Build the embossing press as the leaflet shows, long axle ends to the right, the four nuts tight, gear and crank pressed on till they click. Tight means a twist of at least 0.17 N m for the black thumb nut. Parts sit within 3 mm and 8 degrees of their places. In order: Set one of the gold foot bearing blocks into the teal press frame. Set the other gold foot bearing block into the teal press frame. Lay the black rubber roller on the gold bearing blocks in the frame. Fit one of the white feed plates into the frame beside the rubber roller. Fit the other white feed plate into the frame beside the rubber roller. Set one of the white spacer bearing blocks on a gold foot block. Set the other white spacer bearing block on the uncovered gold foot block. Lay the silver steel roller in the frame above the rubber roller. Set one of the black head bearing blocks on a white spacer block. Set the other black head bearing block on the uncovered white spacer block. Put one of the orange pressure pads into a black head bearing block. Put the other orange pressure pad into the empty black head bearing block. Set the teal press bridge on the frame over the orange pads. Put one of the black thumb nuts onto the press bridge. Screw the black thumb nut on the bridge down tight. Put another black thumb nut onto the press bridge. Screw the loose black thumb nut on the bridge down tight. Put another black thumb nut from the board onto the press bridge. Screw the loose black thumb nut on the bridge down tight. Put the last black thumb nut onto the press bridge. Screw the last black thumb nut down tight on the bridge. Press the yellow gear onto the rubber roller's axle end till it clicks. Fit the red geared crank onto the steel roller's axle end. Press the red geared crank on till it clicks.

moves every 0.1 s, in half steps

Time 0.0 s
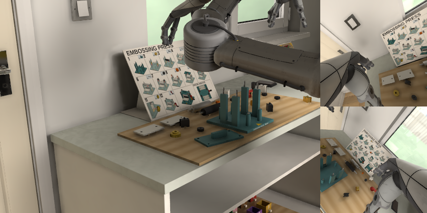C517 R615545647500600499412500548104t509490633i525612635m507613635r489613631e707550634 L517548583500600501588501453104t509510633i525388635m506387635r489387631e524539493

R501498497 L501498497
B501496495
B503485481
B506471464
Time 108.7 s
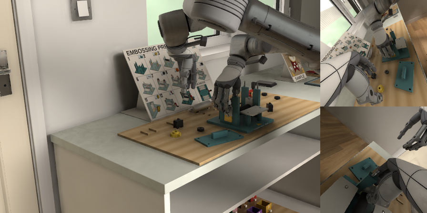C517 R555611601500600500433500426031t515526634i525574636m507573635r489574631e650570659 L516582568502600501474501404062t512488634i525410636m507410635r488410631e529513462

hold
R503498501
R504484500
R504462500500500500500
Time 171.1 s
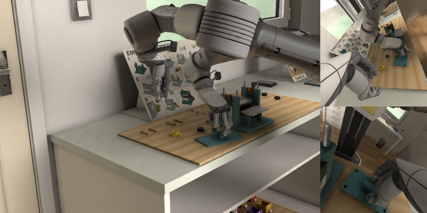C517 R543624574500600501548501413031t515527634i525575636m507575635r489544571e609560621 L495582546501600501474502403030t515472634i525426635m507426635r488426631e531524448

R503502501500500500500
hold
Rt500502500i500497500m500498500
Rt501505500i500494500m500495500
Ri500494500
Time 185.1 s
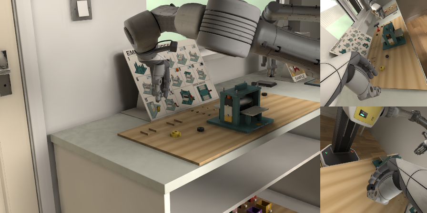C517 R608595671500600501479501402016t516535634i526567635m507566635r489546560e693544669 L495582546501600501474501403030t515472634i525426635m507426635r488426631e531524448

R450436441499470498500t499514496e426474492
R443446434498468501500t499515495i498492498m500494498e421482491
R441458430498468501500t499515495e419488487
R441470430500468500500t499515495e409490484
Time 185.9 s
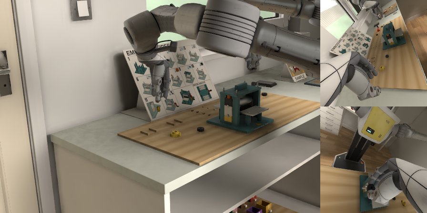C517 R582582642501600500525500403016t516535634i526567635m507566635r489546560e657538661 L495582546501600501474501403030t515472634i525426635m507426635r488426631e531524448

R436502422498466501500t499514495
R437502423500466500500t499514495
R435502424501468502500t499514496
R434500423501468502500t499514496e402504428
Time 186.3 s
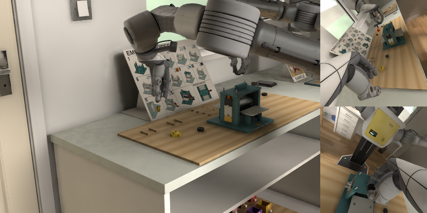C517 R565583624501600500552499414016t516535634i526567635m507566635r489546560e637539650 L495582546501600501474501403030t515472634i525426635m507426635r488426631e531524448

R435498420501468502500t499516495i498491497m500494498e402496416
R439500424501470502500t499516495e412500413
R451506436501474502500t499515495e427500418
R468514456501482502500t499515496e448494435
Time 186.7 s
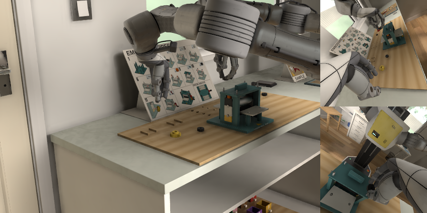C517 R553584608501600500569499427015t516535634i525567635m507566635r489546560e618538632 L495582546501600501474502403030t515472634i525426635m507426635r488426631e531524448

R485524479501492502500t498515496i499492498m500495498e472500463
R499522494t498515496
Rt498514496
R503500501t498512496i499493498m499496498
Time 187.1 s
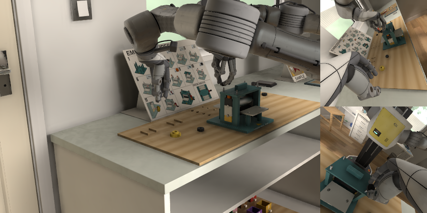C517 R551588607501600500570500429015t516535634i526567636m507566635r489546560e616539629 L495582546501600501474502403030t515472634i525426635m507426635r488426631e531524448

Rt498511497i499494498
Rt498510497m500497499
R504502500502498499500t498509497i499495498
R504506500505498497500t498510497
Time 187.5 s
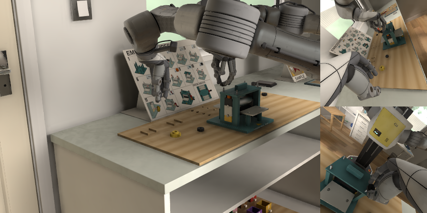C517 R551588607501600501571500429016t516534634i526567635m507566635r489546560e615539628 L495582546501600501474502403030t515472634i525426635m507426635r488426631e531524448

R503508498508500498500t497510497
R503508498t498512496i499494498
R503506498t498513496i499493498m500496498
R504508500t498513496
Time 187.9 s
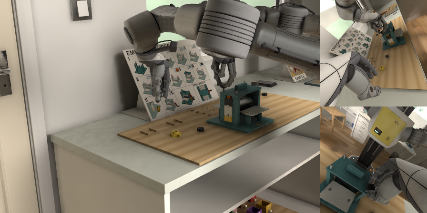C517 R551590607502600504571502429016t516534634i526567635m507566635r489546560e615539627 L495582546501600501474502403030t515472634i525426635m507426635r488426631e531524448

R504508500t498514496i498492498m499495498
Rt498516495m499494498
Rt498517495i498491497
Rt498516495i498490497
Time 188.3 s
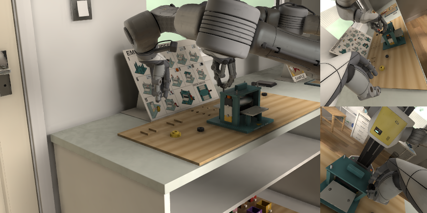C517 R551590607502600504571502429015t516535634i526567636m506566635r489546560e615539627 L495582546501600501474502403030t515472634i525426635m507426635r488426631e531524448

Rt498516495
R503502501t498516495
R503498501t498516495
R503496501t498516495
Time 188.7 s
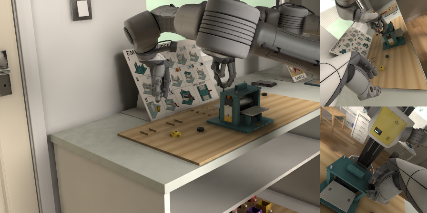C517 R551590607502600504571502429015t516535634i526567636m506566635r489546560e615539627 L495582546501600501474502403030t515472634i525426635m507426635r488426631e531524448

Rt498515495
Rt497515495
Rt497512496i499492497m500495498
Rt496510497i499493498m500497499
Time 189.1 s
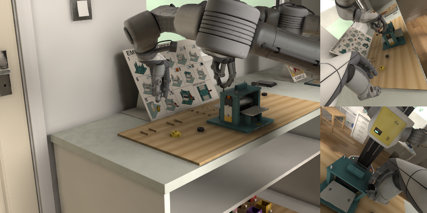C517 R551590607502600504571502429015t516535634i526567635m506566635r489546560e615539627 L495582546501600501474502403030t515472634i525426635m507426635r488426631e531524448

Rt496510497
Rt497511497
R505500501t496511497
Rt496511497
